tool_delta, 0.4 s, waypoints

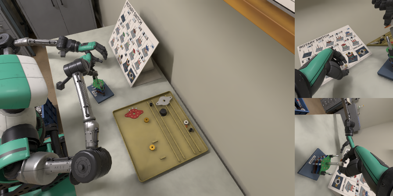R -235 645 601, 39 86 33, -57 -6 82, 6, tips 16 33 124, 16 63 125, 6 45 63, -10 43 56, -22 42 51. L -236 729 778, 64 75 -16, -77 63 -14, 20, tips 15 -30 124, 21 -64 125, 4 -65 125, -12 -65 122, -27 -67 109. Base. Camera 806, 2 82 58, 100 -2 0

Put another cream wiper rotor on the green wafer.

R502501501500500500494t501511497i501491497m500500500r500500500l500500500 L500499500500500500501t500500500i500500500m500500500r500500500 B500500500
